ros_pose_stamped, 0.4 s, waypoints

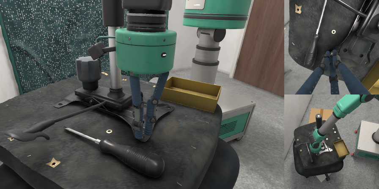R 717 537 604, 0 0 -100, 10 -99 0, 11. Camera 859 807 829, -41 -81 -43, -90 44 3
pose: {position: {x: 0.7173, y: 0.5374, z: 0.6044}, orientation: {x: 0.999, y: 0.050, z: 0.000, w: 0.001}}
gripper: {position: 0.0109}

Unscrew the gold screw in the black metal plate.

pose: {position: {x: 0.7173, y: 0.5376, z: 0.6047}, orientation: {x: 0.975, y: 0.221, z: 0.000, w: 0.002}}
gripper: {position: 0.0259}
